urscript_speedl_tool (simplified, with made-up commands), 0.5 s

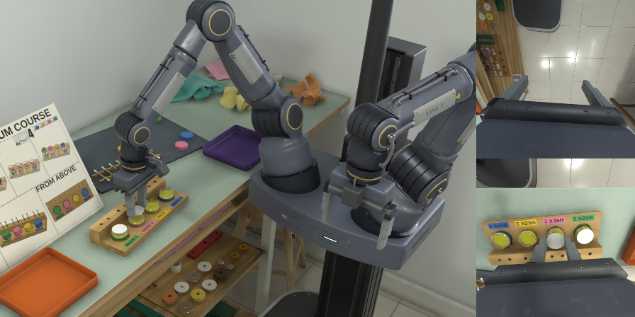R -207 909 1240, 0 100 0, -48 0 -88, 35. L 259 713 932, 0 100 0, 79 0 -61, 110. Base. Camera 977, 3 52 85, 100 -5 0

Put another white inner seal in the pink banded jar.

right: speedl(in_tool([-0.006, -0.003, 0.026, 0.00, 0.00, 0.00]), a=5)
right: rq_move(192)
left: speedl(in_tool([0.000, -0.001, 0.000, 0.00, 0.00, 0.00]), a=5)
left: rq_move(0)
set_base([0.000, 0.000, 0.000])
